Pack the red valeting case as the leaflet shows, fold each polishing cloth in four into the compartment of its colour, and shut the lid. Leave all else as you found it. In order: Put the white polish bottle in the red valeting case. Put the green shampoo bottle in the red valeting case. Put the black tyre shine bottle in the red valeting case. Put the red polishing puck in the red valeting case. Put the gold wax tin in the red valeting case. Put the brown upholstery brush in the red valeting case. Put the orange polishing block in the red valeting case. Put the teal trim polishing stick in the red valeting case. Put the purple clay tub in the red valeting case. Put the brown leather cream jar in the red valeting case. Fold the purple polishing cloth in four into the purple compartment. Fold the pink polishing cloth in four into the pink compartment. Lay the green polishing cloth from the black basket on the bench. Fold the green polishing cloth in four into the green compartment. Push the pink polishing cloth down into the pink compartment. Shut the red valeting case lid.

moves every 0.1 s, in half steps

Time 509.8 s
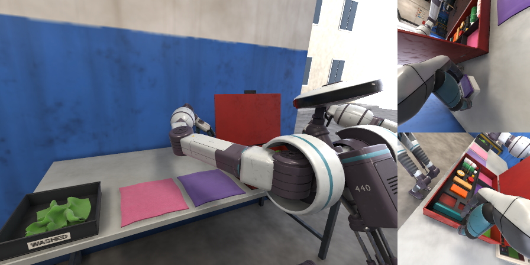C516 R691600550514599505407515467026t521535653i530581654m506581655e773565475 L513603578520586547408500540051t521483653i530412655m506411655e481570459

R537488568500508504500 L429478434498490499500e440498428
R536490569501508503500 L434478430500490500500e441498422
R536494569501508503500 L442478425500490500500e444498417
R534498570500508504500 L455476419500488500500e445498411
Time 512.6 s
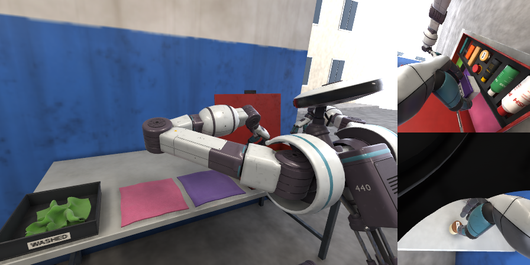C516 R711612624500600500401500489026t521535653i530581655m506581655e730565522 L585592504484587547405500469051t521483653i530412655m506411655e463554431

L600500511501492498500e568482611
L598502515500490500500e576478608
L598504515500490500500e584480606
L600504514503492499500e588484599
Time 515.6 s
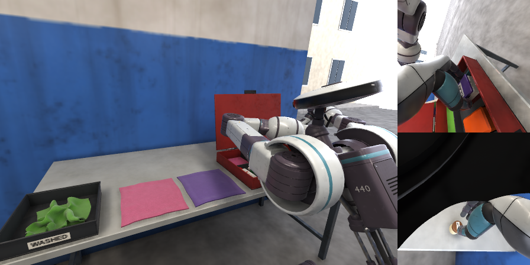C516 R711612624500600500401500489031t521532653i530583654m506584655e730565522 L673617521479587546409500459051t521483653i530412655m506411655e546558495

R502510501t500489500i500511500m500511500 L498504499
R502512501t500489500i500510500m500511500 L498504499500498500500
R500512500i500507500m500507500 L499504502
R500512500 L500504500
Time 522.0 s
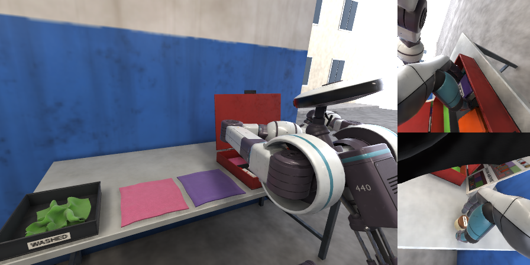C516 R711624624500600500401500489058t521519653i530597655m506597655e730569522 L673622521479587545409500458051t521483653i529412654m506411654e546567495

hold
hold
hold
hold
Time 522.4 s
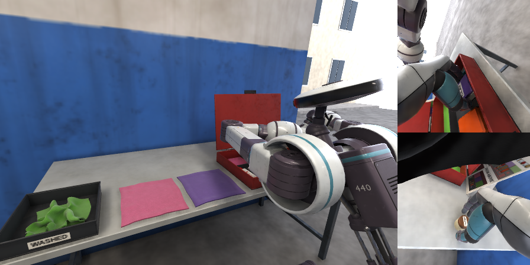C516 R711624624500600500401500489058t521519653i530597655m506597655e730569522 L673622521479587545409500458051t521483653i529412654m506411654e546567495

hold
hold
hold
hold
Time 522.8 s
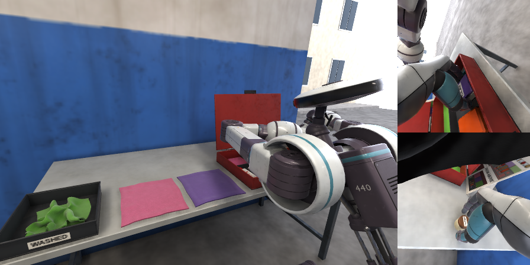C516 R711624624500600500401500489058t521519653i530597655m506597655e730569522 L673622521479587545409500458051t521483653i529412654m506411654e546567495

hold
hold
hold
hold
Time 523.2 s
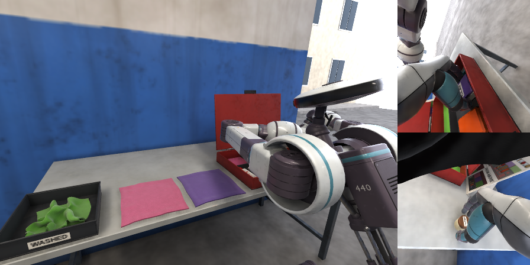C516 R711624624500600500401500489058t521519653i530597655m506597655e730569522 L673622521479587545409500458051t521483653i529412654m506411654e546567495

hold
hold
hold
hold
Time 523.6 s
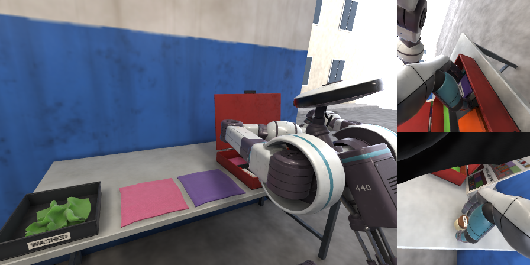C516 R711624624500600500401500489058t521519653i530597655m506597655e730569522 L673622521479587545409500458051t521483653i529412654m506411654e546567495

hold
hold
hold
hold
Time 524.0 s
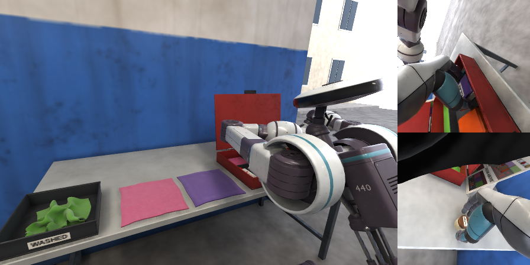C516 R711624624500600500401500489058t521519653i530597655m506597655e730569522 L673622521479587545409500458051t521483653i529412654m506411654e546567495

hold
hold
hold
hold
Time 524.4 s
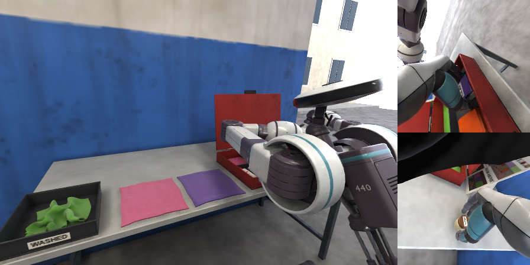C516 R711624624500600500401500489058t521519653i530597655m506597655e730569522 L673622521479587545409500458051t521483653i529412654m506411654e546567495

hold
hold
hold
hold
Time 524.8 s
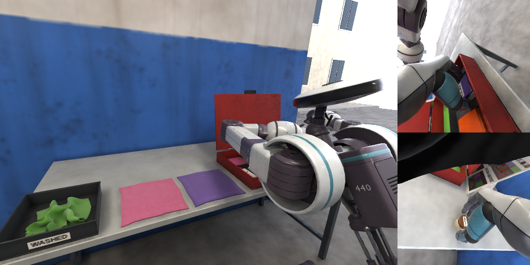C516 R711624624500600500401500489058t521519653i530597655m506597655e730569522 L673622521479587545409500458051t521483653i529412654m506411654e546567495

Lt503485498i500509498m500505499
hold
hold
hold
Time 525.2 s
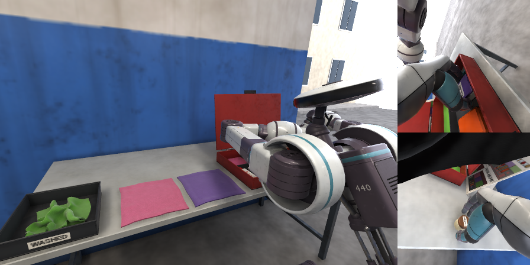C516 R711624624500600500401500489058t521519653i530597655m506597655e730569522 L673622521479587545409500458051t522483653i529412654m506411654e546567495

hold
hold
hold
hold
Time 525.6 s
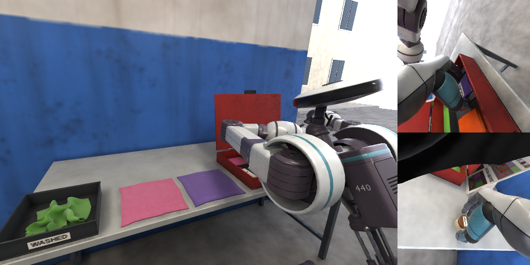C516 R711624624500600500401500489058t521519653i530597655m506597655e730569522 L673622521479587545409500458051t522483653i529412654m506411654e546567495

hold
hold
hold
hold
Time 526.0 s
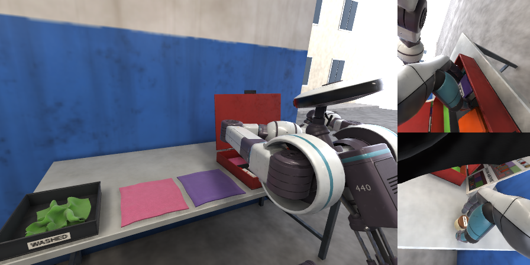C516 R711624624500600500401500489058t521519653i530597655m506597655e730569522 L673622521479587545409500458051t522483653i529412654m506411654e546567495

hold
hold
hold
hold
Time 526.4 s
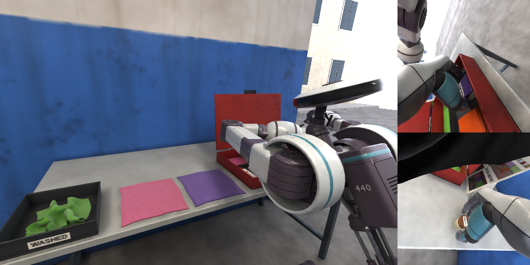C516 R711624624500600500401500489058t521519653i530597655m506597655e730569522 L673622521479587545409500458051t522483653i529412654m506411654e546567495

hold
hold
hold
hold
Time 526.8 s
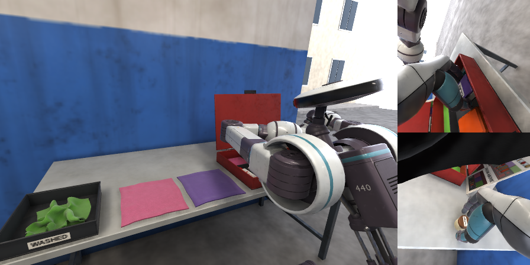C516 R711624624500600500401500489058t521519653i530597655m506597655e730569522 L673622521479587545409500458051t522483653i529412654m506411654e546567495

Lt501485498
hold
hold
hold
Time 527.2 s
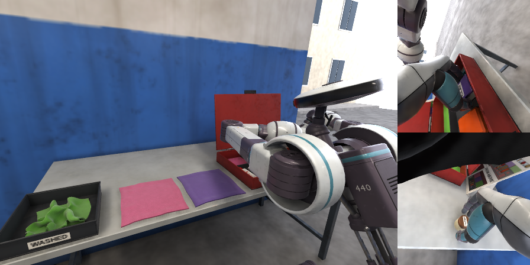C516 R711624624500600500401500489058t521519653i530597655m506597655e730569522 L673622521479587545409500458051t521483653i529412654m506411654e546567495

hold
hold
hold
hold
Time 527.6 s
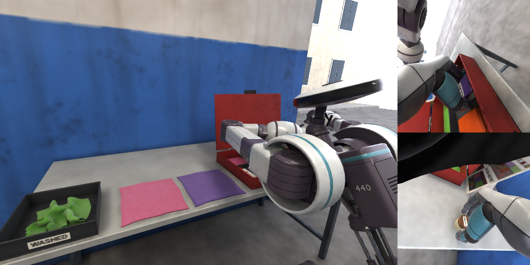C516 R711624624500600500401500489058t521519653i530597655m506597655e730569522 L673622521479587545409500458051t521483653i529412654m506411654e546567495

hold
hold
hold
hold
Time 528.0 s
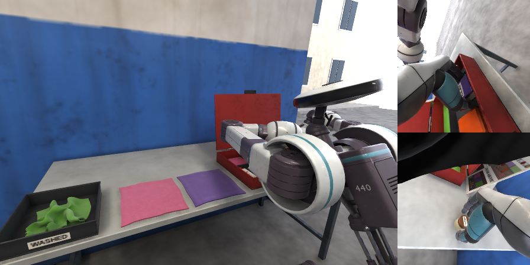C516 R711624624500600500401500489058t521519653i530597655m506597655e730569522 L673622521479587545409500458051t521483653i529412654m506411654e546567495

hold
hold
hold
hold
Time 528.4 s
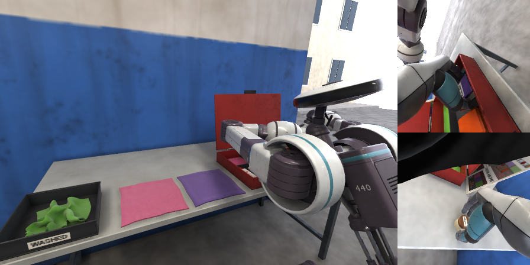C516 R711624624500600500401500489058t521519653i530597655m506597655e730569522 L673622521479587545409500458051t521483653i529412654m506411654e546567495

hold
hold
hold
hold
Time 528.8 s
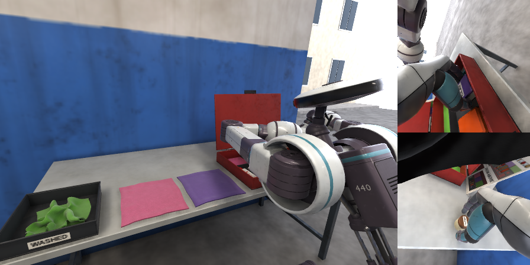C516 R711624624500600500401500489058t521519653i530597655m506597655e730569522 L673622521479587545409500458051t521483653i529412654m506411654e546567495

hold
hold
L502498501
hold
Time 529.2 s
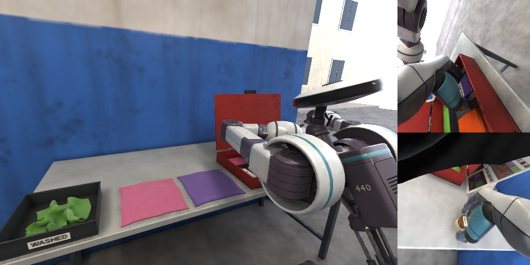C516 R711624624500600500401500489058t521519653i530597655m506597655e730569522 L673622521479587545409500458051t522483653i529412654m506411654e546567495

L503498499
hold
L500502500
hold
